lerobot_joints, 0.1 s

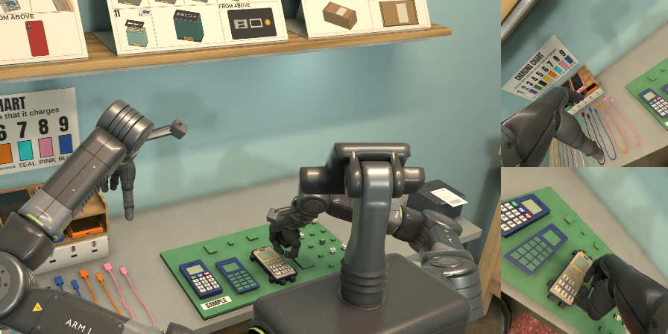R joints 71 46 -59 116 56 -96 53, 471 -184 48, -19 -7 -98, 98 8 -20, 1, tips 18 35 106, 18 59 108, 7 43 74, -10 41 65, -21 39 59. L joints 114 49 -67 106 80 -101 53, 480 217 303, 0 0 -100, -100 0 0, 96, tips 15 12 123, 21 -106 124, 4 -106 125, -13 -107 122, -28 -104 102. Torso joints 233. Base. Camera -423 478 864, 76 -46 -46, -49 -87 6
{"right_j1.pos": 71.2, "right_j2.pos": 45.6, "right_j3.pos": -59.3, "right_j4.pos": 116.0, "right_j5.pos": 56.5, "right_j6.pos": -96.3, "right_j7.pos": 52.9, "right_grip.pos": 1, "right_thumb_x.pos": 17.8, "right_thumb_y.pos": 35.4, "right_thumb_z.pos": 106.1, "right_index_x.pos": 18.1, "right_index_y.pos": 59.0, "right_index_z.pos": 108.2, "right_middle_x.pos": 6.5, "right_middle_y.pos": 43.3, "right_middle_z.pos": 73.7, "right_ring_x.pos": -9.6, "right_ring_y.pos": 41.2, "right_ring_z.pos": 65.1, "right_little_x.pos": -21.3, "right_little_y.pos": 39.3, "right_little_z.pos": 59.4, "left_j1.pos": 113.9, "left_j2.pos": 48.9, "left_j3.pos": -67.2, "left_j4.pos": 105.7, "left_j5.pos": 80.3, "left_j6.pos": -101.3, "left_j7.pos": 53.4, "left_grip.pos": 100, "left_thumb_x.pos": 15.0, "left_thumb_y.pos": 12.0, "left_thumb_z.pos": 123.1, "left_index_x.pos": 21.1, "left_index_y.pos": -105.7, "left_index_z.pos": 124.2, "left_middle_x.pos": 4.0, "left_middle_y.pos": -106.2, "left_middle_z.pos": 125.3, "left_ring_x.pos": -12.6, "left_ring_y.pos": -106.9, "left_ring_z.pos": 121.5, "left_little_x.pos": -28.1, "left_little_y.pos": -104.4, "left_little_z.pos": 102.2, "t1.pos": 233.0, "forward.pos": 0.0, "left.pos": 0.0, "turn_left.pos": 0.0}

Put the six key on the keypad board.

{"right_j1.pos": 67.4, "right_j2.pos": 57.5, "right_j3.pos": -54.0, "right_j4.pos": 113.8, "right_j5.pos": 69.3, "right_j6.pos": -80.7, "right_j7.pos": 22.7, "right_grip.pos": 1, "right_thumb_x.pos": 17.7, "right_thumb_y.pos": 35.3, "right_thumb_z.pos": 106.9, "right_index_x.pos": 17.9, "right_index_y.pos": 58.9, "right_index_z.pos": 108.2, "right_middle_x.pos": 6.5, "right_middle_y.pos": 43.5, "right_middle_z.pos": 73.8, "right_ring_x.pos": -9.6, "right_ring_y.pos": 40.2, "right_ring_z.pos": 65.5, "right_little_x.pos": -21.6, "right_little_y.pos": 39.1, "right_little_z.pos": 59.4, "left_j1.pos": 113.9, "left_j2.pos": 48.9, "left_j3.pos": -67.2, "left_j4.pos": 105.7, "left_j5.pos": 80.3, "left_j6.pos": -101.3, "left_j7.pos": 53.4, "left_grip.pos": 100, "left_thumb_x.pos": 15.0, "left_thumb_y.pos": 12.0, "left_thumb_z.pos": 123.1, "left_index_x.pos": 21.1, "left_index_y.pos": -105.6, "left_index_z.pos": 124.2, "left_middle_x.pos": 4.0, "left_middle_y.pos": -106.2, "left_middle_z.pos": 125.3, "left_ring_x.pos": -12.6, "left_ring_y.pos": -106.9, "left_ring_z.pos": 121.5, "left_little_x.pos": -28.1, "left_little_y.pos": -104.4, "left_little_z.pos": 102.2, "t1.pos": 233.0, "forward.pos": -0.1, "left.pos": -0.1, "turn_left.pos": 0.0}
